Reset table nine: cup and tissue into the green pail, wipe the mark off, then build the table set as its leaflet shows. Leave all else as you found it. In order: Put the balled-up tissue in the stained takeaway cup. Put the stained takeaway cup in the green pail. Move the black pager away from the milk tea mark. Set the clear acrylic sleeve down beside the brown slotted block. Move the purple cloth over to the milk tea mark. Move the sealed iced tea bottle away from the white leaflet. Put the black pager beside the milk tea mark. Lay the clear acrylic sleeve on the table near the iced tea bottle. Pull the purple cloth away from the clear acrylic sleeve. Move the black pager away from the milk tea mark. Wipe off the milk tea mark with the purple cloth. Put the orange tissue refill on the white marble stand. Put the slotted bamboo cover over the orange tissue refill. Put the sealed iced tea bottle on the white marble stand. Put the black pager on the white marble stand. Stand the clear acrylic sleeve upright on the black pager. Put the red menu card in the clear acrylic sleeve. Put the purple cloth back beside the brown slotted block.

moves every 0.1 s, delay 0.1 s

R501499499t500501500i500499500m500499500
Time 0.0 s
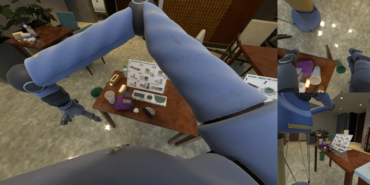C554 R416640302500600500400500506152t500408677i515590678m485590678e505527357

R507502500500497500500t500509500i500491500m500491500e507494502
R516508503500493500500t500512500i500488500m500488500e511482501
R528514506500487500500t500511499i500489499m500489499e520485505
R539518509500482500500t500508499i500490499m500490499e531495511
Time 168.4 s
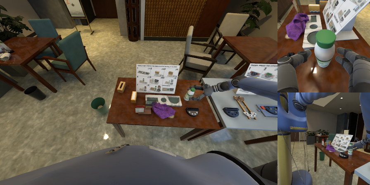C554 R626683382424563516521501598079t500448676i515550678m485550678e692566270

R498482499e499486504
R499477499e499483503
R499473499e499479502
R499473498e499478502
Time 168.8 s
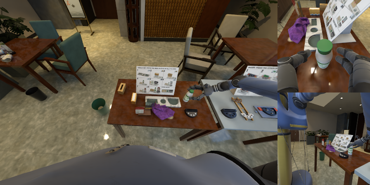C554 R626683382424563516521501598079t500448676i515550678m485550678e692567270

R499474499e499479503
R499475499e499479504
R499477499e499480504
R499476499e499480503
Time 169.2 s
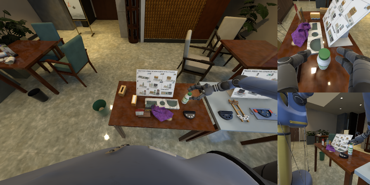C554 R626682382424563516521501598079t500448676i515550678m485550678e692566270

R499477499e499480504
R499477499e499480504
R499477499e499481504
R499477499e499481504
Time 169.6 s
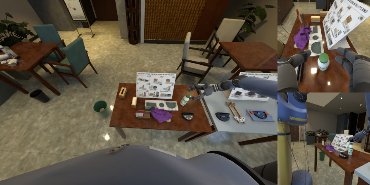C554 R626682382424563516521501598079t500448676i515550678m485550678e692566270

R499477499e499480504
R499479499e498481504
R499483499e498484506
R499490499e498490505
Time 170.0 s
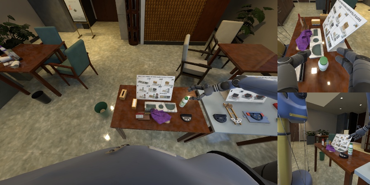C554 R626682382424563516521501598079t500448676i515550678m485550678e692565270

R498496499
hold
hold
hold
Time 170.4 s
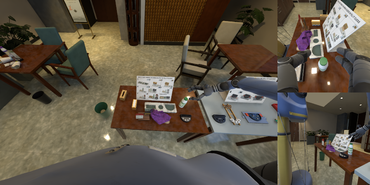C554 R626684382424563516521501598079t500448676i515550678m485550678e691565271

hold
R499499490499500498500t500508500i500492500m500492500
R499502480498500494500t500512500i500488500m500488500
R499509468498500490500t500512500i500488500m500488500
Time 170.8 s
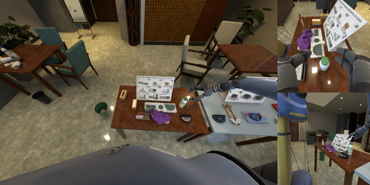C554 R626684379426565515521502598072t500452676i515547678m485547678e692565269

R499517459497500487500t500512500i500488500m500488500
R499523456496500485500t500511500i500489500m500488500
R499526457496499483500t500503500i500498500m500498500
R499528462496498482500t500510497i500492498m500492498e501498498
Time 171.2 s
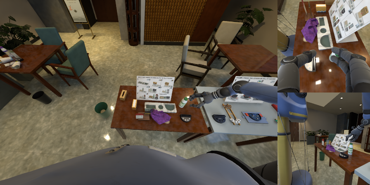C554 R626693363441579512522502598043t500467677i515532678m485532678e694563261

R500529468497497481500t500501500i500500501m500499500
R500528475497496481500t500509498i500494499m500493499
R500528480498495481500t500499501i500499501m500499501
R500528487499494481500t500504499i500496499m500497499
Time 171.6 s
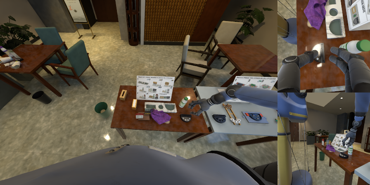C554 R628706350464593506518500598033t500473675i515529677m485528677e694562261

R500529493499494481500t500497502i500500501m500501501
R501528500499494482500t500498501
R500524506500494483500e486512538
R500518506501495487500e487509532
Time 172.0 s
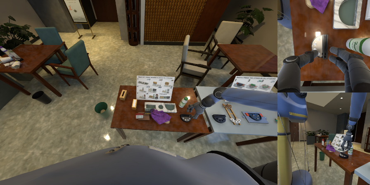C554 R629720348489599503508498600035t500471676i515528678m485528678e691567273

R499512504501497491500
R499505502
hold
hold
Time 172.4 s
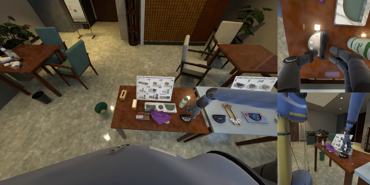C554 R630725349500600504504496600036t500470676i515529678m485529678e687571282

hold
hold
hold
R499499500
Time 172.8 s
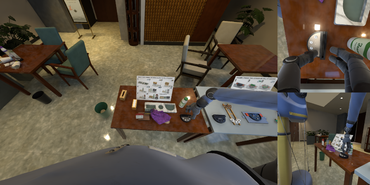C554 R630725349500600504504496600036t500470676i515529678m485529678e687571282

hold
hold
hold
R498506497500500499500
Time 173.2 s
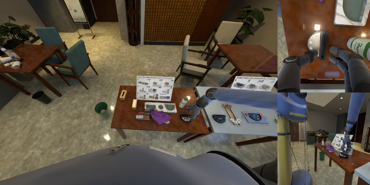C554 R630725349500600504504496600036t500470676i515529678m485529678e687571282

R496514496
R497516497
R499513498
R499506499
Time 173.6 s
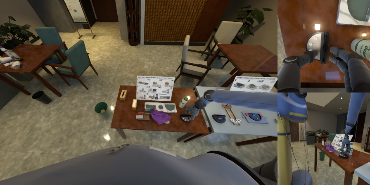C554 R629731348500600504504496600036t500470676i515529678m485529678e685574284

hold
hold
hold
hold
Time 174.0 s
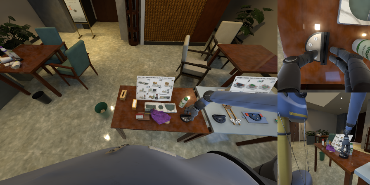C554 R629733348500600504504496600036t500470676i515529678m485529678e685575285

Rt500505500i500495500m500495500
hold
Ri500495500m500495500
Rt500505500i500495500m500495500
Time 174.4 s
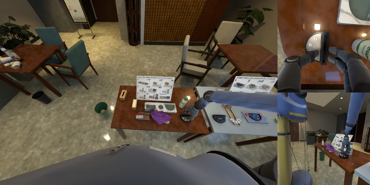C554 R629733348500600504504496600028t500475676i515525678m485525678e685575285

Ri500495500m500495500
Rt500505500i500495500m500495500
Rt500505500i500495500m500494500
Rt500501500i500499500m500499500
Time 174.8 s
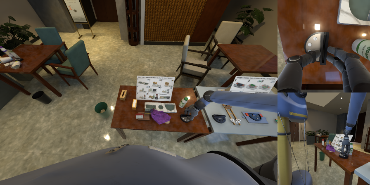C554 R629733349500600504504496600019t500479677i515520678m485520678e685575285

Rt500508497i500493497m500493497
Rt500516492i500487494m500487494
Rt500522489i500482492m500482492
Ri500483493m500483493
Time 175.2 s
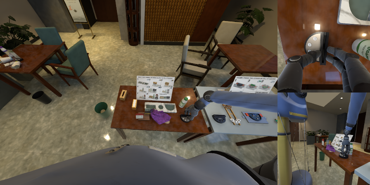C554 R629733348500600504504496600016t500480676i515519678m485518678e685575285

Rt500522491
hold
hold
hold
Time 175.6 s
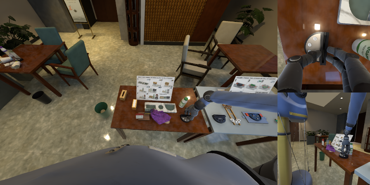C554 R629733348500600504504496600015t500481676i515518677m485518677e685575285

hold
R499498499
hold
hold
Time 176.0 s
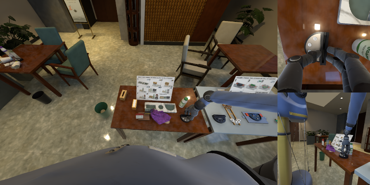C554 R629733348500600504504496600015t500481676i515518677m485518678e685575285

R499487499500499500500
R497476499
R489472499500500500500e503489497
R479474500500501500500e498491507
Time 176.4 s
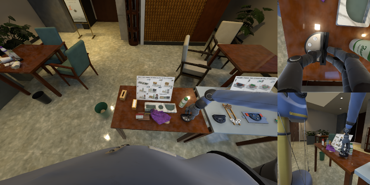C554 R629728348500600504503496600015t500481676i515518677m485518677e686573282

R465484501
R455494500499501500500
R451499499499502500500
R451499500e482511531
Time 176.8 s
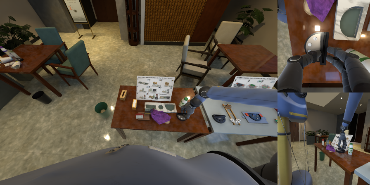C554 R615721349500600504505496600015t500481676i515518677m485518677e684572289

R450499500500501500500e480510533
R451498500500502500500e479511532
R455498499e479511529
R461500499500501500500e481510525
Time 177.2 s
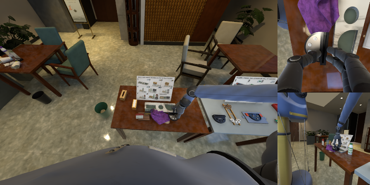C554 R592722348501600504508496600015t500481676i515518677m485518677e675577303

R475506499
R488510499
R496507499
hold
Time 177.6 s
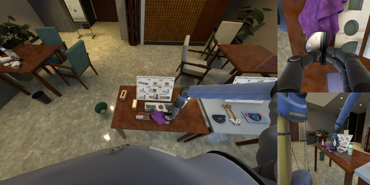C554 R583725348501600504509496600015t500481676i515518677m485518677e669581311

hold
hold
R496503500
R495508501500501500500
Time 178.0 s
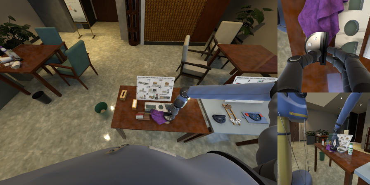C554 R582725349501600504509496600015t500481676i515518677m485518677e668582312

R496510501
R498508500
R498504499
hold
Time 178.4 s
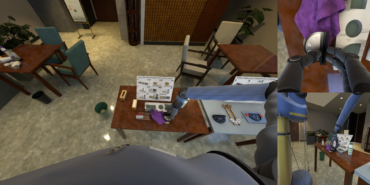C554 R581730349500600504509496599015t500481676i515518677m485518678e667585312

hold
hold
R499498499t500511495i500491497m500491497
R499497499t500501500i500499500m500499500
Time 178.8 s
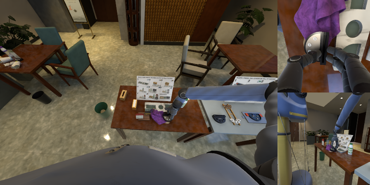C554 R581730349500600504509496599015t500481676i515518677m485518678e667585313

Rt500499500i500501500m500501500
Rt500498500i500503500m500503500
Rt500497500i500504500m500503500
Rt500492500i500508500m500508500
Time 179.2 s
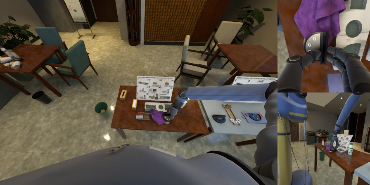C554 R581729349500600504509496599020t500478676i515521678m485521678e667585312

Rt500492500
hold
R499497500t500501500i500499500m500499500
R499488500
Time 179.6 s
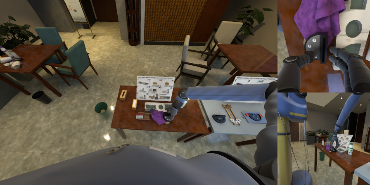C554 R581729349500600504509496599035t500470676i515528678m485528678e667585313

R499477499500499500500e504487499
R494471500500492500500e503482503
R489470500500484500500
R484474501500476499500
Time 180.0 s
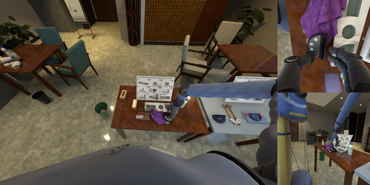C554 R580720349500600504501496600030t500473676i515526678m485526678e668580313

R481479502500469499500
R479482503499467500500e489488516
R479482503499467500500e490486516
R479481502500467500500e490488514
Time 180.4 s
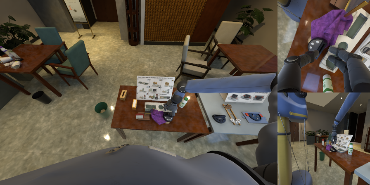C554 R573712350499600504462496592030t500473676i515526678m485525678e665574318

R479481501500467500500e489489514
R480482502499467500500e488488515
R479483502499467500500e487490515
R479485502500467500500e488490514
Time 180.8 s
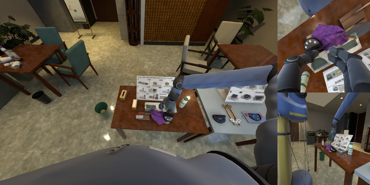C554 R563703351497600503418496557030t500473676i515526678m485525678e660569326

R479487502500467500500e487489515
R479488502500467500500
R479489502500467500500
R479491502500467500500
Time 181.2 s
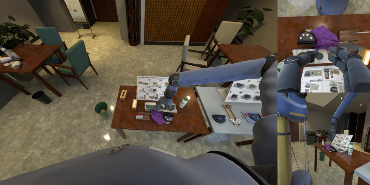C554 R554698352496600501400496509030t500473676i515526678m485525678e653564333

R479492502500467500500e482492516
R479493502500467500500e482491516
R479495503500467500500e480492516
R479497502499467500500
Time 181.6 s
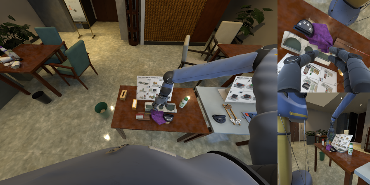C554 R546695353496600499409496459030t500473676i515526678m485525678e645561340

R479498502500467500500
R479499502500467500500
R479500502500467500500e475495516
R479500502500467500500e474493516
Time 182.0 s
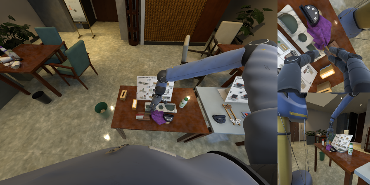C554 R537696355497600497440495420030t500473676i515526678m485525678e635559348

R479500502500467500500
R480500502500469500500
R482500501500472500500
R486502501500479500500
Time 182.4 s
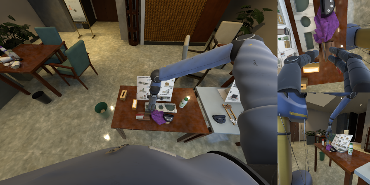C554 R530696355499600496480495402030t500473676i515526678m485525678e624556354

R491505500500487500500
R496504499500494500500
hold
R499499499
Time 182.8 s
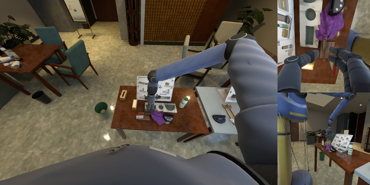C554 R526698356500600495503495400030t500473676i515526678m485525678e618557357

hold
hold
hold
hold
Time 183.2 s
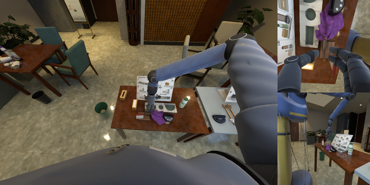C554 R526698356500600495502495400030t500473676i515526678m485525678e618557357

hold
R499499499
hold
hold
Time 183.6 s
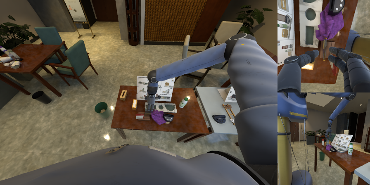C554 R526698356500600495502495400030t500473676i515526678m485525678e618557357

R495505496501500500500m500499500e497505501
R492513494t500506498i500496499m500495498e493509503
R494518495t500503500i500497500m500496500
R497520497t500505499i500497499m500496499
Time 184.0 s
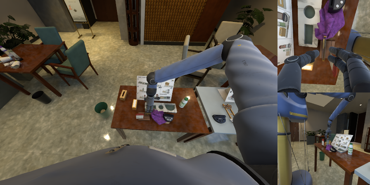C554 R524702355500600496502496400025t500476676i515524677m485523677e616558358

R499519498t500511497i500492498m500491498
R500514499t500501500i500499500m500499500
R499507499t500505499i500495499m500495499
Rt500494503i500503502m500505502
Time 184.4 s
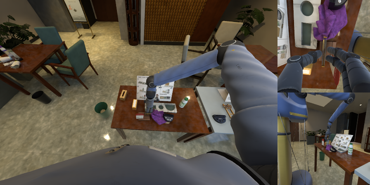C554 R524709354500600496502496400012t500483674i515519676m485517676e615564358

Rt500495502m500504501
hold
Rt500504500i500497500m500496500
Rt500505500i500495500m500496500
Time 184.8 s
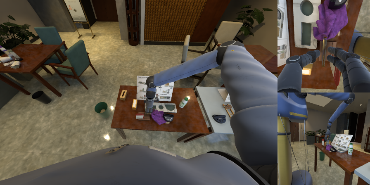C554 R524710354500600496502496400021t500477677i515521678m485521678e614565358

Rt500505500i500495500m500496500
Rt500505500i500495500m500496500
Rt500505500i500495500m500496500
Rt500505500i500495500m500495500
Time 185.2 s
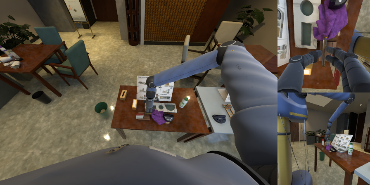C554 R524710354500600496502496400009t500484677i515515678m485516678e614565358

Rt500501500i500498500m500495500
Rt500504498i500497498m500498499
Rt500513494i500490496m500492496
Rt500521489i500484493m500486493
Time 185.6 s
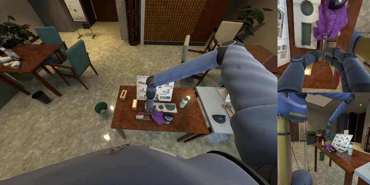C554 R524710354500600496502496400006t500485677i515514678m485513678e614565358

Rt500522489i500483493m500484493
Rm500484493
hold
hold
